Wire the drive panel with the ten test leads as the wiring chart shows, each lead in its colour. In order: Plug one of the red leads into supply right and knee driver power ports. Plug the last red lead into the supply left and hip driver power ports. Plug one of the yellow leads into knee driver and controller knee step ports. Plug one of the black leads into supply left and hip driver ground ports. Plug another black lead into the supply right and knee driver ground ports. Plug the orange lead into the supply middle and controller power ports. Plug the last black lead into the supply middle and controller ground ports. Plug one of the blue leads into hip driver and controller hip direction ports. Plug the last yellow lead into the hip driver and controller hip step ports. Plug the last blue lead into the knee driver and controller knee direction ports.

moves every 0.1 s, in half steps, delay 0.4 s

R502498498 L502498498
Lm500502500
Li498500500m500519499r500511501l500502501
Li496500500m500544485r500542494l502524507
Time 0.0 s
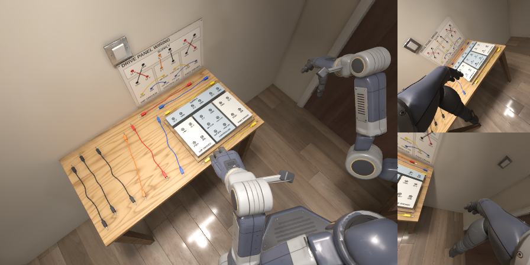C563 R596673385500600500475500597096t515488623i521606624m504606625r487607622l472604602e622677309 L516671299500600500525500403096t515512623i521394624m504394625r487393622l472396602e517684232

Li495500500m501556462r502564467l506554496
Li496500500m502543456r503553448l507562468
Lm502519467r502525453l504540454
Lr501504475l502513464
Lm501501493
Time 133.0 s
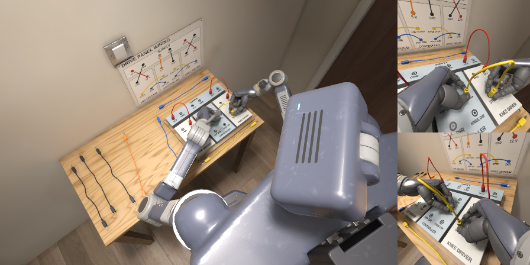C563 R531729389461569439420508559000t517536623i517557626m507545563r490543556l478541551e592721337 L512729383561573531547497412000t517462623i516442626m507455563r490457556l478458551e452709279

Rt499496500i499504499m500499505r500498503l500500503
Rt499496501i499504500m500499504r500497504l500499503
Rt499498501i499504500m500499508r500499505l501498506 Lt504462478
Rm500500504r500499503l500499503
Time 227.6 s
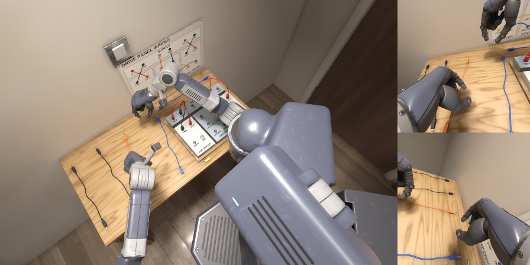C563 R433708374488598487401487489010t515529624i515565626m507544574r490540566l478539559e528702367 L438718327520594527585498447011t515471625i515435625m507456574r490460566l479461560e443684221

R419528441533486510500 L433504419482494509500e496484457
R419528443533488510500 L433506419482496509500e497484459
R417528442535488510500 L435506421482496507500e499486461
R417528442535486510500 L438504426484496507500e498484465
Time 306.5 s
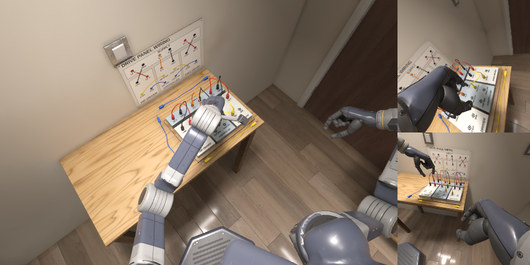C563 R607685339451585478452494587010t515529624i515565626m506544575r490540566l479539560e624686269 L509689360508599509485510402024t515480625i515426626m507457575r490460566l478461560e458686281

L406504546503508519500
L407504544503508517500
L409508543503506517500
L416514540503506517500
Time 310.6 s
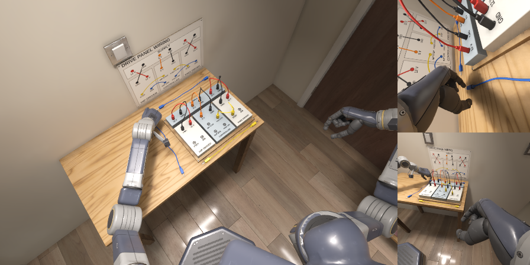C563 R607685339451585478452494587010t515529624i515565626m506544575r490540566l479539560e624686269 L435735379457587524454501411018t515476625i515430626m507457575r490460566l478461560e433695268

L498500498514528515500t501489497i502512497m500500497r500500497l500500497
L498500498514528513500t500503501i500497501m499500501r500500501l500500501
L498500498514530513500t499506502
L498502498514530515500r500500502l500500502
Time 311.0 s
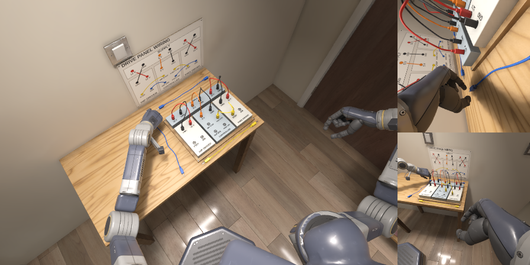C563 R607685339451585478452494587010t515529624i515565626m506544575r490540566l479539560e624686269 L435733380455578543435504424007t515469623i516438624m507457573r490460565l479461559e430698264

L498502498514528515500i499496501m500500501
L498500500514526513500
L498500500512522510500
L498500498509516508500
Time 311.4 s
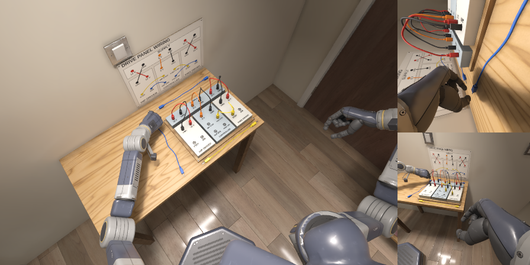C563 R607685339451585478452494587010t515529624i515565626m506544575r490540566l479539560e624686269 L435733381458568560419503441007t515469624i516437625m506457574r490460566l479461559e427700260

hold
L498498498
hold
hold
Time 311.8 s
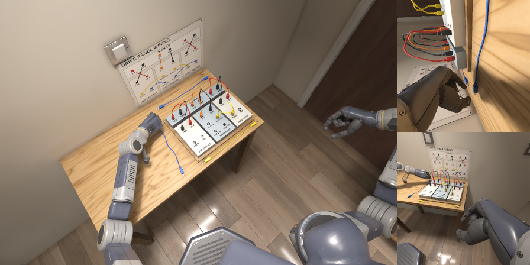C563 R607685339451585478452494587010t515529624i515565626m506544575r490540566l479539560e624686269 L435733382464558573410500456010t515471624i515435626m506457574r490460566l478461559e425700258

R484498501 L502500498500494500500
R463498504 L504500499500488500500
R437496509 L508502499500478500500
R416496514 L510504500500470500500e518510503
R404496515 L512510500502474500500
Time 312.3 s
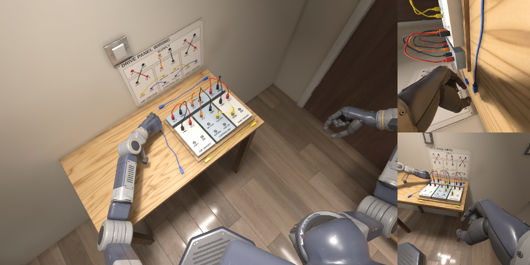C563 R607685339451585478452494587010t515529624i515565626m506544575r490540566l479539560e624686269 L435734382465557574409500458010t515471624i515435626m506457574r490460566l478461559e425701257

R400496517 L508518501502480500500
R398496516e482512523 L504522501502488500500
R398496516e483508525 L501524496t500496500i500505500
R398496516e480506531 L499518496500498500500t500495500i500506500
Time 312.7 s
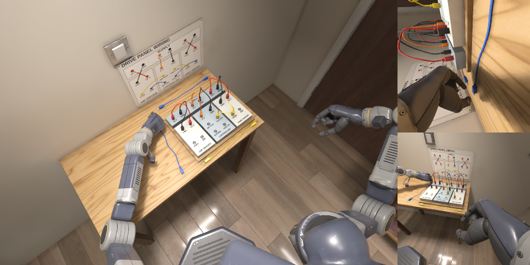C563 R594685342451585478452495587010t515529624i515565626m506544575r490540566l479539560e621689271 L436734382454558568417499444010t515471624i515435626m506457574r490460566l478461559e427702257

R398494516502500498500e479502537 L500510498t500495500i500506500
R398494512503502492500e481496539 L500504498t500496500i501506500
R397496506506504487500e482490544 Lt500496500i501506500
R394496499509504481500e483480548 Lt500499500i500503499
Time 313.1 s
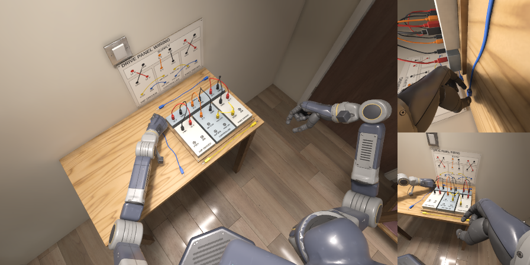C563 R572684346452585478451495587010t515529624i515565626m506544575r490540566l479539560e617692276 L437739382448557564423500437009t515471624i515436626m506457574r490460566l478461559e432705258

R392496491510506475500e480468557 Lt501493498i502508497m500500499r500500499l501500499
R391496487511506472500e474456568 L496500497t502487495i503514494m500500497r500500497l501500497
R391496485511506472500e462448578 L496496497t502483494i503518493
R391496485511506472500e446440586 L495488495498498498500m500500497r500500497
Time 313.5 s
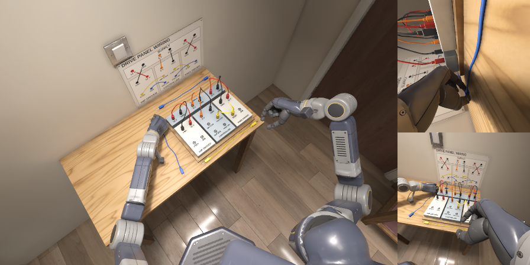C563 R550684349456588480452496588010t515529624i515565626m506544575r490540566l479539560e612691285 L438740382448557563423500436002t515466625i516442626m506457574r490460566l478461559e433705258

R391498485511506472500e430434587 L491478492497496495500t501486495i502515494m500500497r500500497l501500498
R391498485511504473500e412434582 L480472484491492492500t501491498i502510497m500500497l501499498
R393498483511504473500e391432574 L470474476484486487500t501493498i501508498m500500497r500500497l500499498
R396504481511506472500e379436562 L464476471481480482500m500500497r500500497l500500498
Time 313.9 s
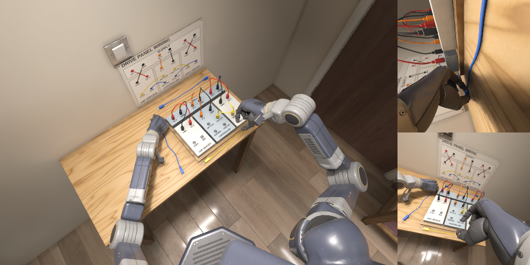C563 R530684348472595488454498589010t515529624i515565626m506544575r490540566l479539560e607682299 L437740382448557563423500436000t515465624i517443626m506456573r490460564l479461558e433705258

R400512480511506472500e376446545 L461478469481478480500i501508497m500500497l500500498
R413532474513506472500 L459480466481478480500m500500497r500499498l500499498
R425554466513504472500 L462482463482478478500
R434568462511504472500 L466482461482478476500t501491497i501509497m500499497l500499499
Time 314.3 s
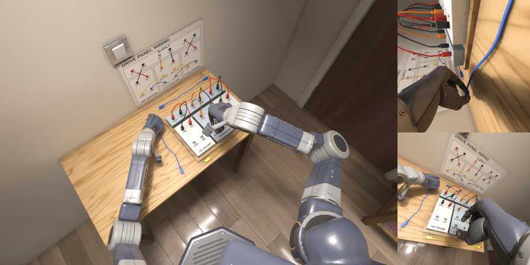C563 R507684345493600496458500591010t515529624i515565626m506544575r490540566l479539560e588667317 L434736380447563557426500433000t515465624i516443626m506456569r490460561l479460555e431705257

R440576461511506473500 L466484461482478476500t501492498i501508498r500499499l500499499
R440580461511506473500e394512481 L466484461484480477500t501490497i501510497
R442582461511504472500e390516470 L467486460484480477500t501492498i501508497r500499499
R442582461511504472500e388522458 L469486456486478475500r499498499
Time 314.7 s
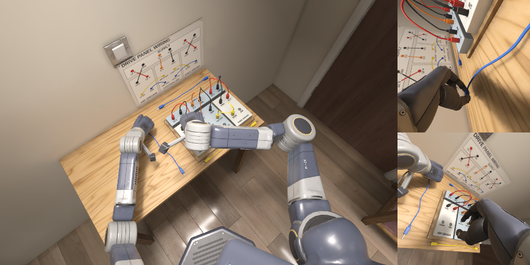C563 R485691340518598506462501593010t515529624i515565626m506544575r490540566l479539560e561659324 L425733371451579537440500420001t515466624i516443626m506456566r490460558l479459552e429704257

R442582461511506473500e392528446 L474488455486478475500
R444578464511504473500e396528435 L474492455488478474500
R449572465509504475500e404528426 L476492453490478474500
R462554473507504483500e430520437 L478492451490478474500
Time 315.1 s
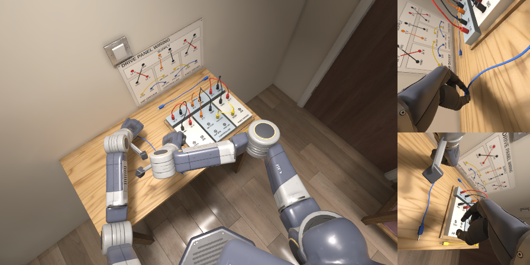C563 R472708332539591513466501594010t515529624i515565626m506544575r490540566l479539560e537662320 L417730362463591519453499412001t515466624i516443626m506455563r490459557l478458551e426702256

R477534482506502489500 L481494450490478474500
R491516492 L484494450493480472500
L484494450495480473500
L487494447495478473500
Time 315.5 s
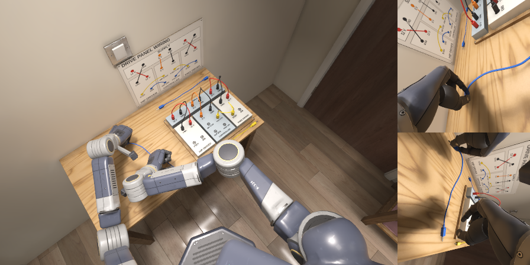C563 R461723325556581517470501595010t515529624i515565626m506544575r490540566l479539560e514668306 L412729353477597507467499406001t515466624i516443625m506455563r490457556l478458551e423703253

L489494445495478471500
L491496446497480471500t501491497i501509497
L491496446499480471500t502489497i502510497
L496498444501478472500t501492498i501508498
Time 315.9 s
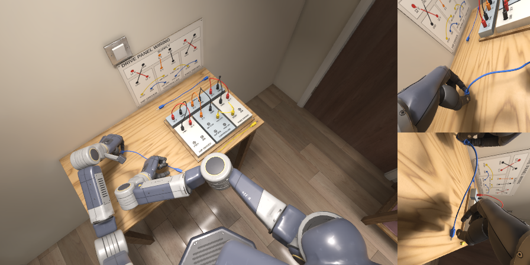C563 R457730322562576518472500596010t515529624i515565626m506544575r490540566l479539560e508670299 L408728340500600499484499401001t515466624i516443625m506455563r489457556l478458551e423706248

L500502445503478472500
L502506443503480472500
L500508443503480472500
L492512442505480472500
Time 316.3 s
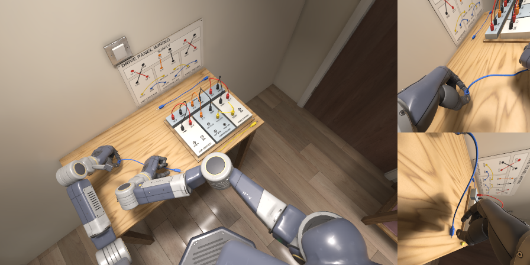C563 R457730322562576518472500596010t515529624i515565626m506544575r490540566l479539560e508670299 L406727328523597499500499400001t515465624i516443626m506455563r489457556l478458551e424711241

L486514443505480474500
L486512455504486480500
L489508470504492489500
L495504485501496494500
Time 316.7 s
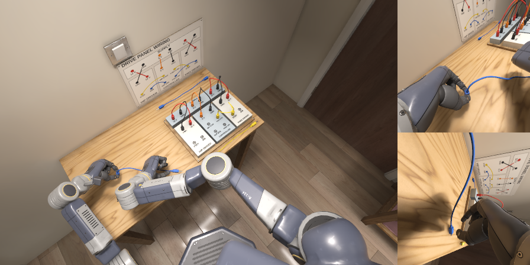C563 R457730322562576518472500596010t515529624i515565626m506544575r490540566l479539560e508670300 L407728316542590507517500401001t515465624i516443626m506455563r489457556l478458551e430717233

hold
L502498498
hold
hold
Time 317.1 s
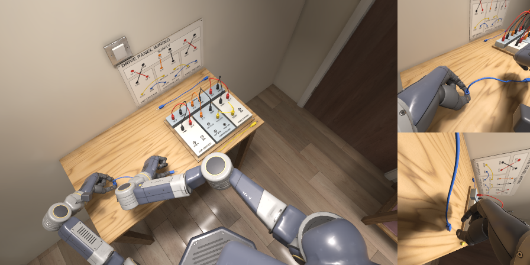C563 R457730322562576518472500596010t515529624i515565626m506544575r490540566l479539560e508670300 L404730307554583516528501404001t515465624i516443626m506455563r489457556l478458551e435720227

hold
R504500499
R506500499 L504498501
hold
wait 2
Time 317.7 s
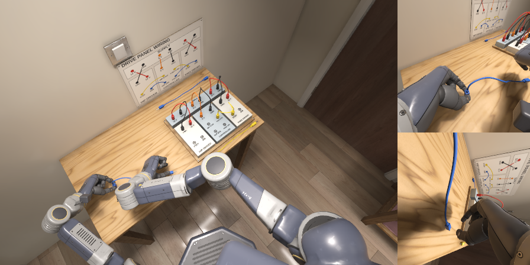C563 R457730322562576518472500596010t515529624i515565626m506544575r490540566l479539560e508670300 L404730306555582516528500404001t515465624i516443626m506455563r489457556l478458551e435720227

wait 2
R503506494
R504512491
R504524491
R503534492
R503534496
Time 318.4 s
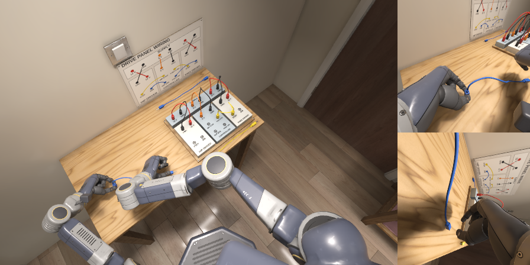C563 R457730322562576518472500596010t515529624i515565626m506544575r490540566l479539560e508670300 L404730307555582516528500404001t515465624i516443626m506455563r489457556l478458551e435720227

R502528498t500505500i500495500
R502518498i500494500
R502510498t500505500
Rt500505500i501494500
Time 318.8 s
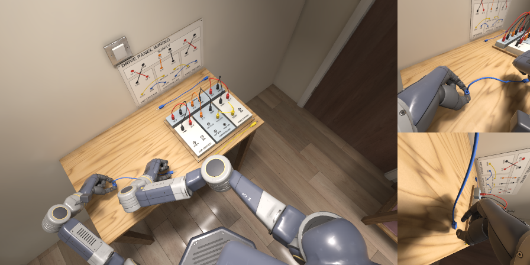C563 R458735321562576518472500596010t515529624i515565626m506544575r490540566l479539560e508673298 L404730307555582516528500404001t515465624i516443626m506455563r489457556l478458551e435720227

Rt500504500i501494500
Rt500501500i500496500
Rt501506498i502492497m500500499r500500499l500500499
Rt502513495i503486494m500500497r500500497l500500497
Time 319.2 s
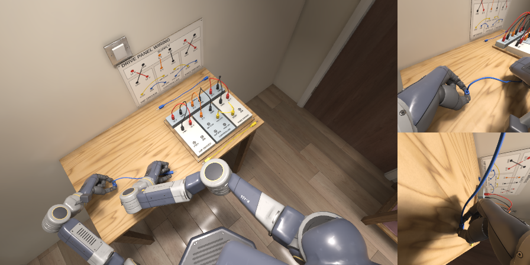C563 R457740321562576518472500596004t515533624i515560626m506544574r490540566l479539560e507675296 L404730307555582516528500404001t515465624i516443626m506455563r489457556l478458551e435720227

R504498499t502518493i503482492l501500497 L504496499
R506488499498502502500m500500497r500500497 L508490501
R509474504497502506500t501515495i502485494m500500497r500500497l501501497 L513482506
R522460516496500513500t501509498i502490497m500500497 L533472518500502500500
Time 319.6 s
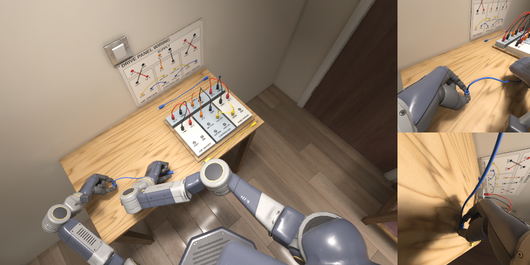C563 R457740321562576519472500596002t515534625i516558627m506544574r490540566l479539560e507675296 L404730307555582516528500404001t515465624i516443626m506455563r489457556l478458551e435720227

R534450526494498523500t501508498i501492497m500500497r500500497 L554464528500504500500e499496506
R545446534490500531500i501491497m500500497r500500497l500500498 L571458537500506500500e498496510
R548446537490500533500t502511496i502489496m500500497l500500498e598480566 L580456543502506500500e499496518
R550448539490500535500t502513496i502488496m500500497r500501497l500500498e606482557 L581456545502506500500
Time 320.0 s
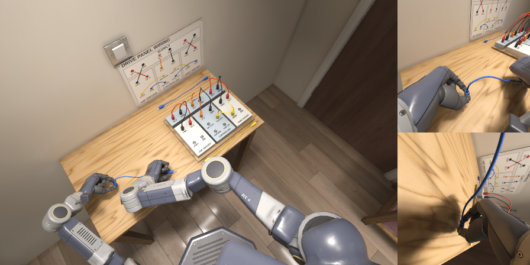C563 R458737321561577517472500596000t515535624i516557625m506544571r490540562l479539556e509674299 L405729307555582516529500404001t515465624i516443626m506455563r489457556l478458551e435720228

R552452540488500534500t502515495i503486495m500500497l500501498 L581460545500506500500t502492497
R554462540488498534500t502516495i503484494m500500497 L585470548500506500500
R555474542490498535500t502517494i503482493r500501499 L587482550500506498500
R559484545490500535500m500501498l500501499 L589492550500506498500
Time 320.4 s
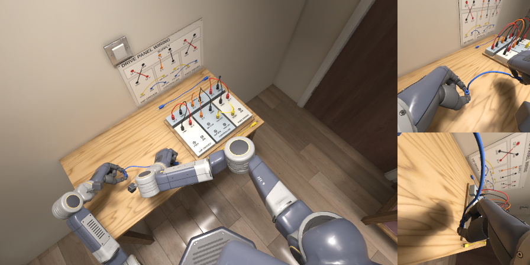C563 R465728327546588513472500596001t515535624i516557626m506544568r490540559l479540554e528670314 L417722314555582514525500403001t515465624i516443626m506455563r489457556l478458551e436719230

R561492545488500534500t502514495i501485494r499501499e619524491 L591500551502506500500
R561496545488500534500t501509497i500490496r499501499e618526478 L592502551502506500500
R561496545490500535500t501508498i500492497e610532467 L592502551500506500500t501491498i502510497
R561496545490498535500t502508498m500500501r500501500e601536457 L591504551500506500500t501489497i502512496
